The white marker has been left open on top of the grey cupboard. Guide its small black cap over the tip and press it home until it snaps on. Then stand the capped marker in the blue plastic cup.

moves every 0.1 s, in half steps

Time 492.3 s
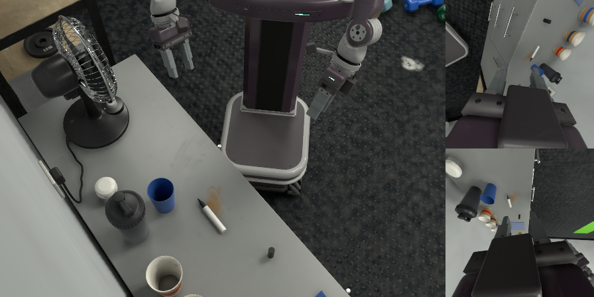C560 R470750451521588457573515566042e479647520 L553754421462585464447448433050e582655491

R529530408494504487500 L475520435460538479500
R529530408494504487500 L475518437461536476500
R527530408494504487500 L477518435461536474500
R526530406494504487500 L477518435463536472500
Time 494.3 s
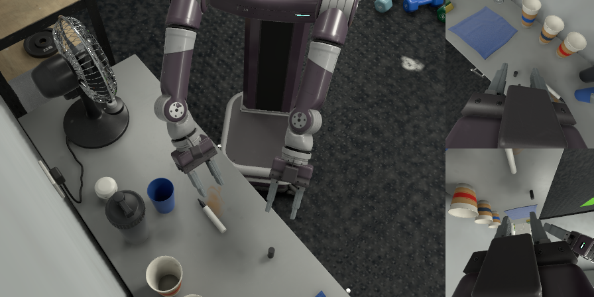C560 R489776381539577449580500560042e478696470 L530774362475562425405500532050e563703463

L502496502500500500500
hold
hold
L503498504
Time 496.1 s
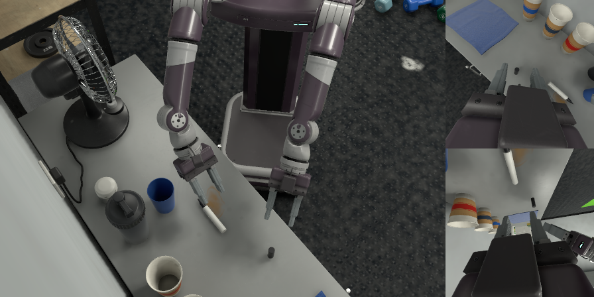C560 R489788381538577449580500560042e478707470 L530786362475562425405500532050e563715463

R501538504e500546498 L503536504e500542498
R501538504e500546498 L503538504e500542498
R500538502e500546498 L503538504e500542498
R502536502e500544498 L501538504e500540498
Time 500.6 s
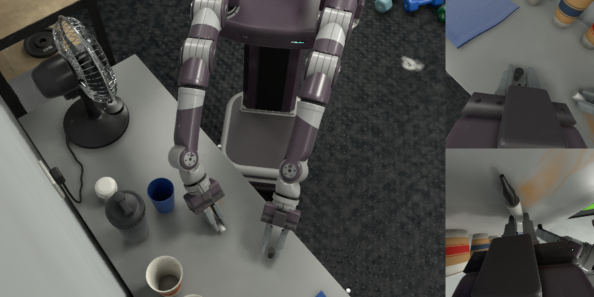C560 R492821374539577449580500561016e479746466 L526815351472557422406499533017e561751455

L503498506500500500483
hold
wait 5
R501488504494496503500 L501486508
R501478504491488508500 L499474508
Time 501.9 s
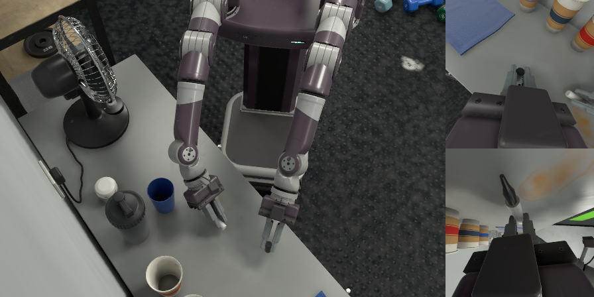C560 R493816374539575446564520574016e480739467 L523807353471557423407500536016e560742456

R502476510471458531500 L475448529507514491500e493450509
R502476510469456534500 L469446534506516489500e490452514
R504482513470456536500 L464440541509520484500
R502474512468456536500 L460430541508522486500
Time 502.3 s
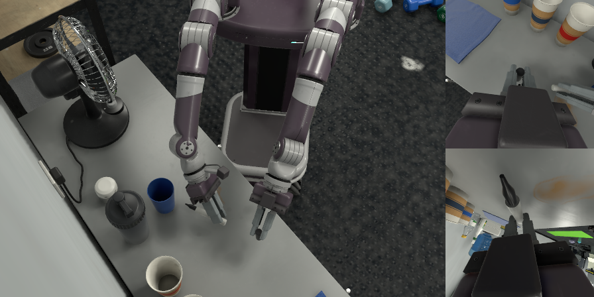C560 R493811376539572442531550581016e480733468 L516796358467563430412506547016e558730459

R505480515468456538500 L458444542508524488500
R504482513468458538500 L455446542508526488500
R505484515468458538500 L453446543508528486500
R503486518468458540500 L451448543506528489500
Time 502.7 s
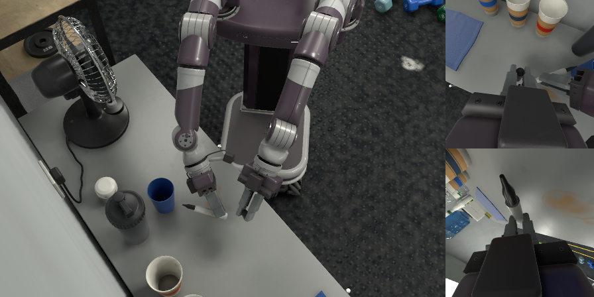C560 R493808378539568438489571570016e480728471 L507785367461570440422511562016e556722463

R503488518468458540500 L449450543506528489500
R505488519468460540500 L451450543507528491500
R505488519469460542500 L451454545505526493500
R505490519469460542500 L455456542505524493500
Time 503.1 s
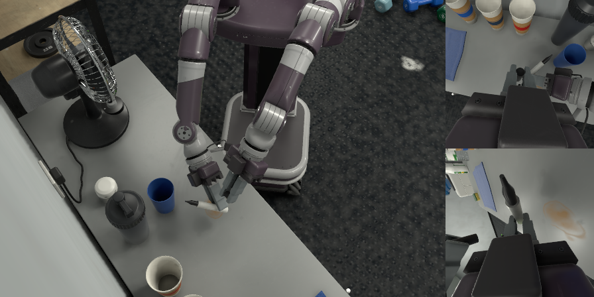C560 R494805382538564433450575543016e481726475 L497776376456575451436513576016e552719466

R506492521469462542500 L456460540503522495500
R504492522469464542500 L462466537503518495500
R506492521471466542500 L465470534504516497500
R505494519474468539500 L467474534502514498500
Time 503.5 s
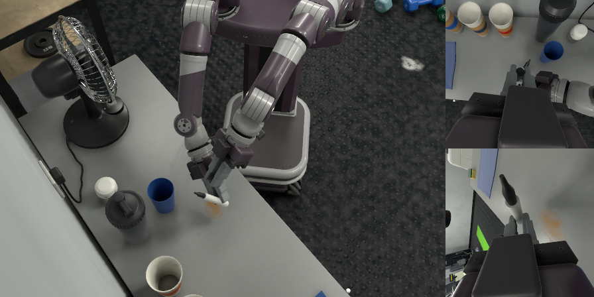C560 R495804386538560430421561510016e482725480 L488768383453578459448513584016e549718468

R505496519478472534500 L471480531502510498500
R505496519479476530500 L475482529500506498500
R505496517482480525500e502500514 L480492528500504500500
R505496517485484521500 L488500524
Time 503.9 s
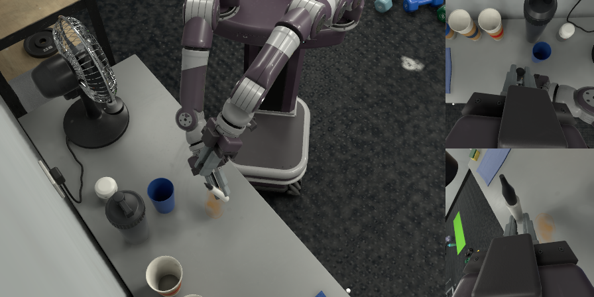C560 R495803389537558427410541487016e482726485 L482766389452579462453514587016e547717470

R505498519490488514500 L495508517
R506498521495494507500 L502512510
R505498515
hold
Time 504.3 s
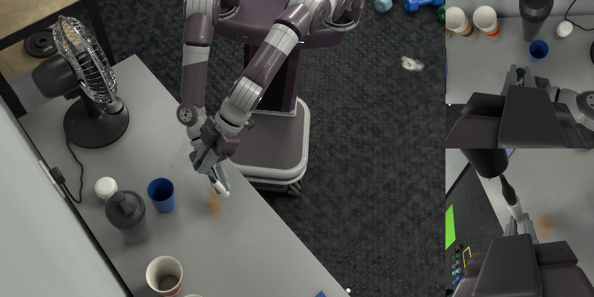C560 R496803393537557427408534480016e483725488 L481768391452579462453513587016e547715471

L504498501
R500498502500500502500
hold
hold
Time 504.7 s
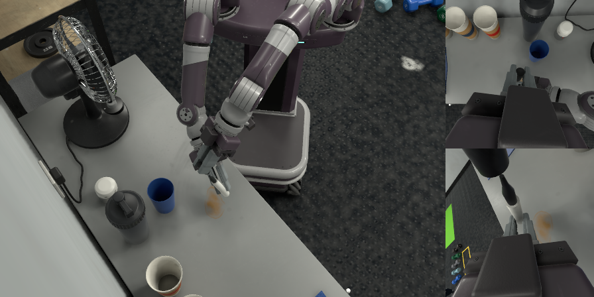C560 R496803393537557427408534480016e483725488 L481768391452579462453513587016e547715471

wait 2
R502498502
L503496506
L505496505
hold
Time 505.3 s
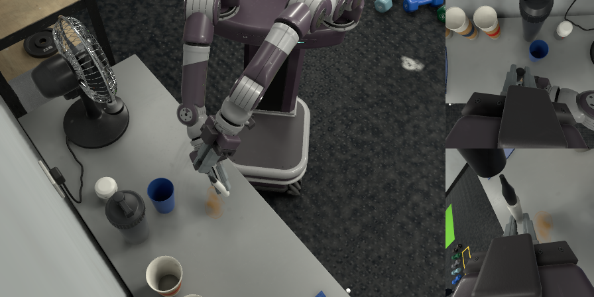C560 R496803393537557427408534480016e483725488 L482767391452579462453513587016e547714472

hold
hold
L504502497e499526494
L505508495
L507512495500500498500
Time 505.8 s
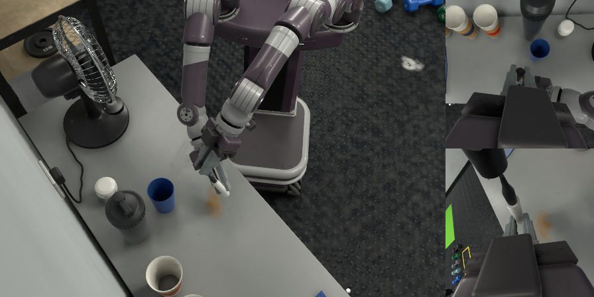C560 R496804393537557427408534480016e483726488 L482769391452579462453513587016e547717471

L508508497
L508514501
L507512503
L507508503
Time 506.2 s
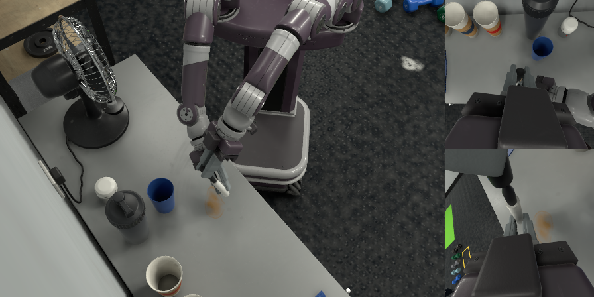C560 R496803393537557427408534480016e483725488 L483772390452579462453514587016e547718470

L507506503
hold
hold
hold
hold
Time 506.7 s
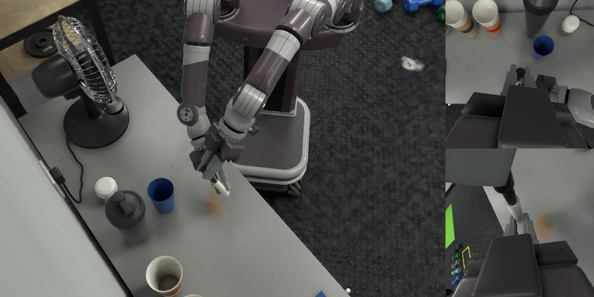C560 R496803393537557427408534480016e483725488 L484773390452579462453514587016e547717470

hold
L502500502
L502502502
L504504501
L505506503
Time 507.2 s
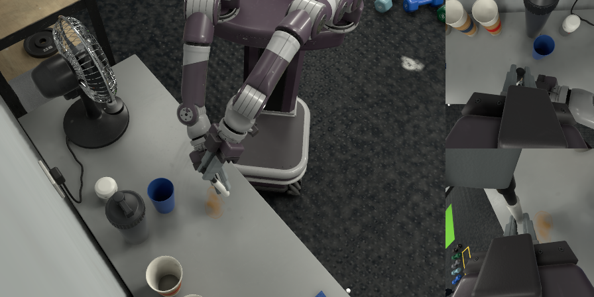C560 R496803393537557427408534480016e483725488 L484774389452579462453514587016e547718470

L505506503
L507506503
L507508503
L507508503
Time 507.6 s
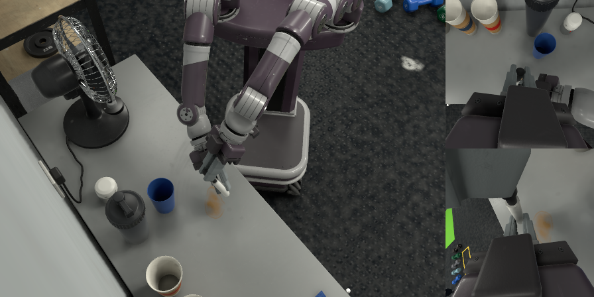C560 R496803393537557427408534480016e483725488 L484776390452579462453514587016e548717470

L507508503
L507508503
L507510503
L507510503
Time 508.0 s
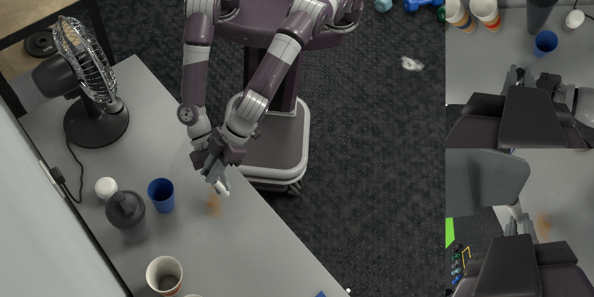C560 R496803393537557427408534480016e483725488 L485778390452579462453514587016e548717470

L507508503
L507508503
L507508503
L507510503
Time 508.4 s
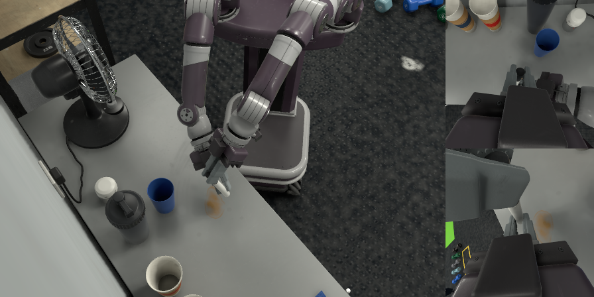C560 R496804393537558427408534480016e483726488 L486779390452579462453514587016e548717470

L507514505
L509516505
L507516505
hold
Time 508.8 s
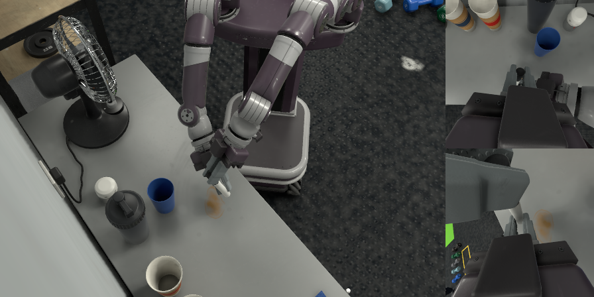C560 R497805393537558428408533480016e483726488 L486780390452579461453514587016e549717470

L505510503
L503506504
L503502504
L501498504
L500496502
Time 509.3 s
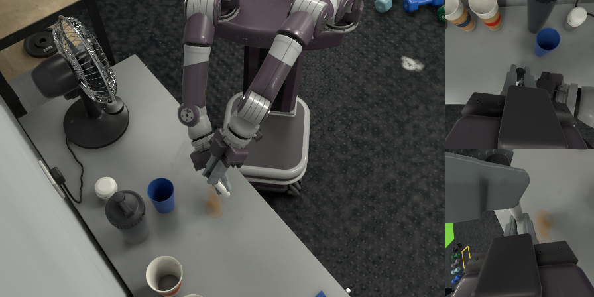C560 R496804393537558427408533480016e483726488 L486780390452579462453514587016e549717470

L498494502
L498494502
L498492502
L498490502
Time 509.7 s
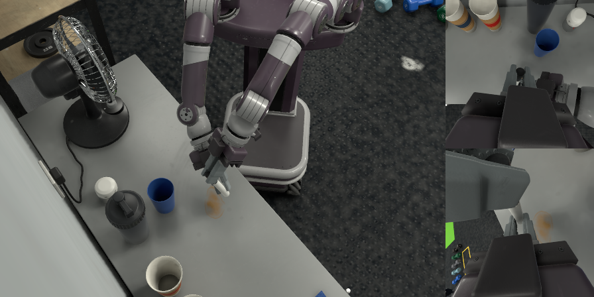C560 R496803393537557427408534480016e483725488 L486779390453579462453514587016e548717470

hold
hold
hold
R502498502
hold
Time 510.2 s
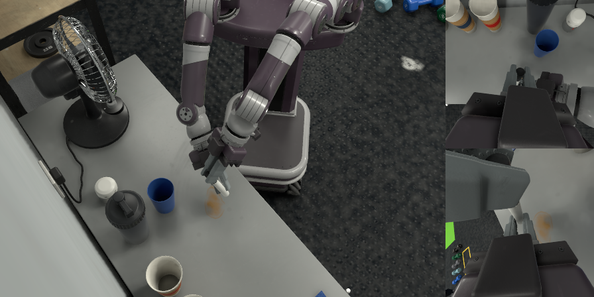C560 R496803393537557427408534480016e483725488 L485778390453579462453514587016e548717470

hold
hold
R503500504500500500529
hold
hold
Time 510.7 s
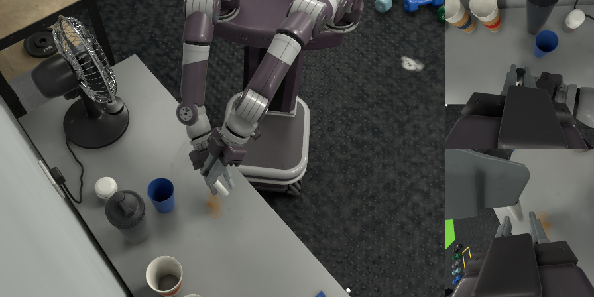C560 R496803393537557427408534480045e483725488 L485778390452579462453514587016e548717470

hold
hold
R498492511 L498490502
R492486526 L492480503498500502500
R485478543 L482470503497498505500
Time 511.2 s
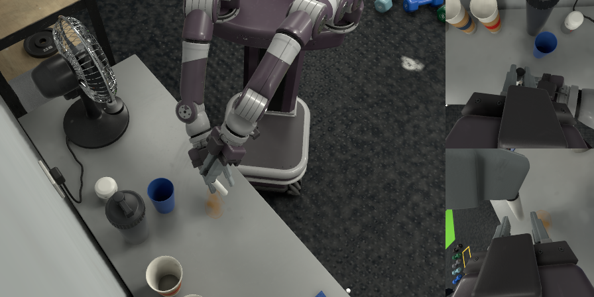C560 R495802395537557427408534480045e483723490 L484776390452579462453514587016e548717470

R481470554500502500500 L472464505495494509500
R475468569502504500500 L460460505494492513500
R472466582504504499500 L450460505493490517500
R469466591504506499500 L442462506491488520500
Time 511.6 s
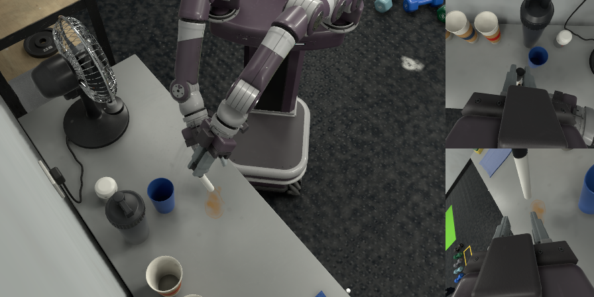C560 R490795409535558426408534483045e482714501 L476769390448573456447513584016e545717472

R469468593504506499500 L436464507492486524500
R471470590506506499500e496446558 L437468509492488524500e485508507
R473472588506504501500e493440544 L441474508492490522500e473516511
R475476579504504501500e494444536 L446480507493492517500e485514507
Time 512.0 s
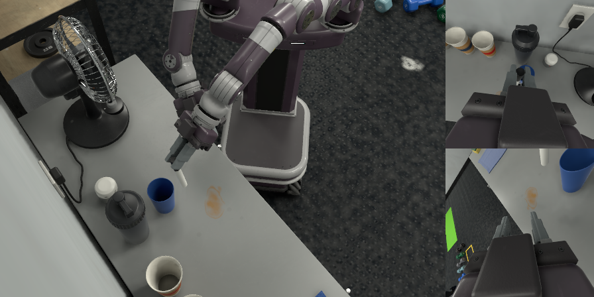C560 R483789429532560426407535488045e481703515 L463762391442562448438508578016e540718475

R480480572504504499500e493454532 L452486506494492515500e477524506
R482482562 L458488505496494513500
R485486553502502500500 L465498508497496509500
R489486542 L475500506
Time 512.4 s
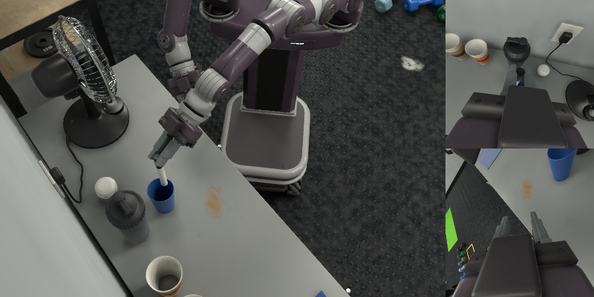C560 R479785442530561426407535491045e481696523 L453761392439556444434504575016e535724476

R494490534 L485508505498500502500
R497494521e488478492 L494510503e496516499
R499496508
hold
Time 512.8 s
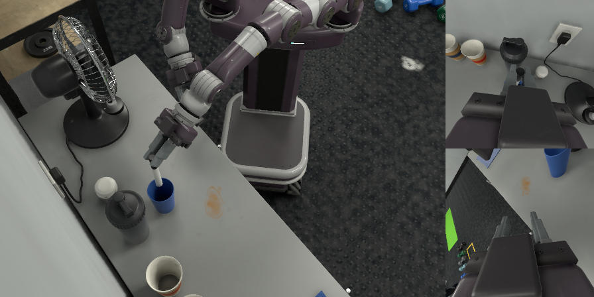C560 R478784447530561427407535491045e480692523 L451763393438555443434504575016e534727476

hold
hold
L503496504
hold
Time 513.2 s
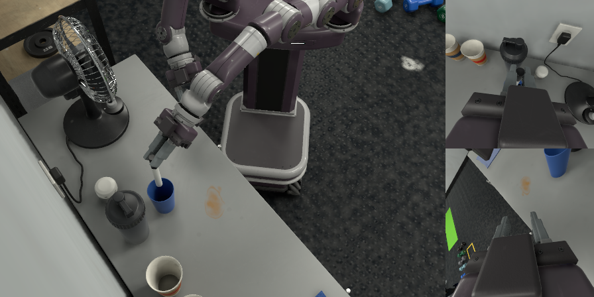C560 R478784447530561427407535491045e480692523 L451762393438555443434504575016e534727476

hold
hold
L504512501
L504528501
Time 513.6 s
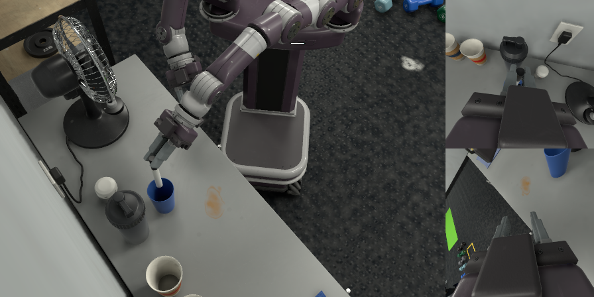C560 R478784447530561427407535491045e480692523 L451765393439555443434504575016e534727476

L504546499
L504554499
L504562499
L504564499
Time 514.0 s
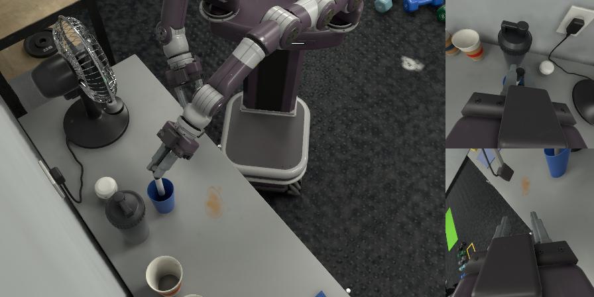C560 R478784447530561427407535491045e480692523 L451777392439555443434504575016e533731475

L504558499
L504550499
L502540502
L502534502
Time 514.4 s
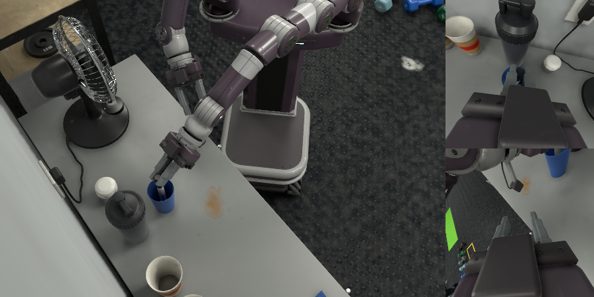C560 R478784447530561427407535491045e480692523 L451788391438555443434504575016e532738474

L502524502
L504518501
hold
hold
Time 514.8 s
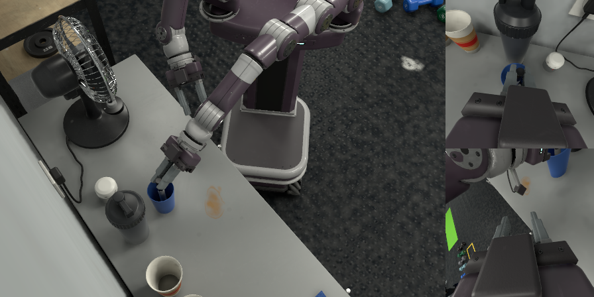C560 R478784447530561427407535491045e480692523 L451791391438555443434504575016e532741474

hold
L502498502500500500534
hold
hold
hold
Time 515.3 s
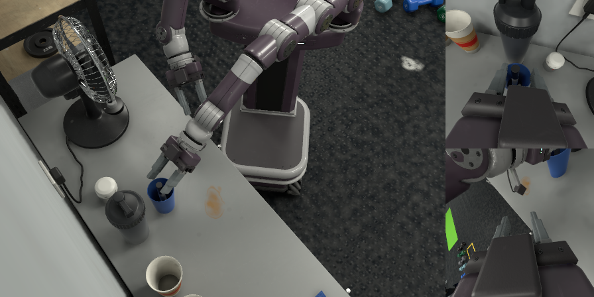C560 R478784447530561427407535491045e480692523 L451791391439555443434504575050e532741474

L505490505
L510476508
L512462512
L519452515
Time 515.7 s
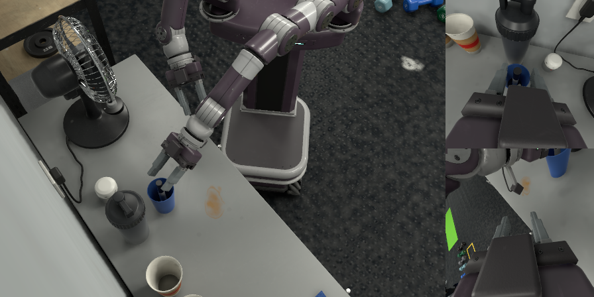C560 R478784447530561427407535491045e480692523 L452787392438555443434504575050e533735474

L524448520
L526446524
L526450524
L526454522
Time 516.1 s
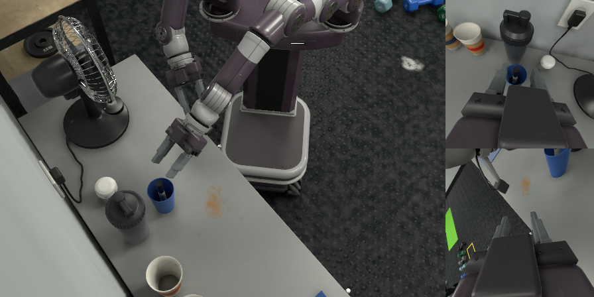C560 R478784447530561427407535491045e480692523 L456777396438554443434504575050e536721477

L526462520
L523470518e515466514
L517480513e510480510
L510490508
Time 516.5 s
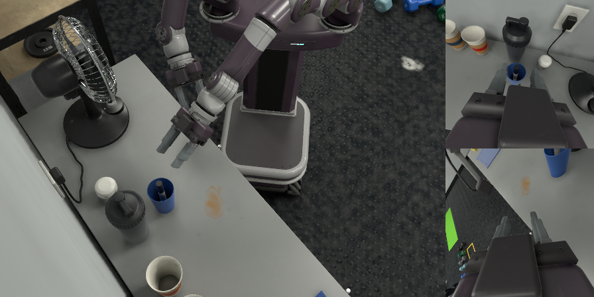C560 R478784447530561427407535491045e480693524 L460770400438554443434504575050e539713480

hold
L504498501
hold
hold
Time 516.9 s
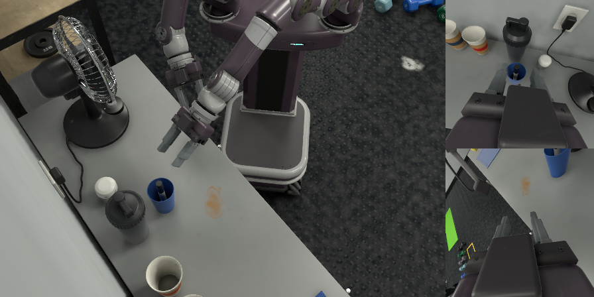C560 R477784446530561427407535491045e480692524 L460770400438555443434504575050e539712480

hold
hold
hold
hold
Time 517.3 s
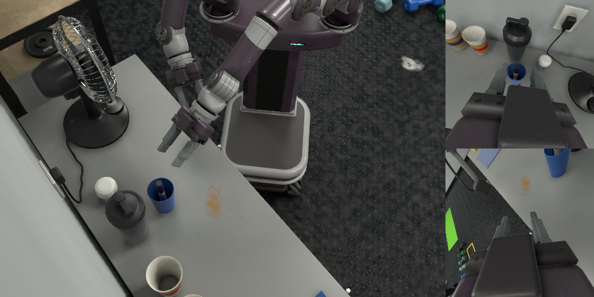C560 R478784447530561427407535491045e480692524 L460770400438555443434504575050e539712480

hold
hold
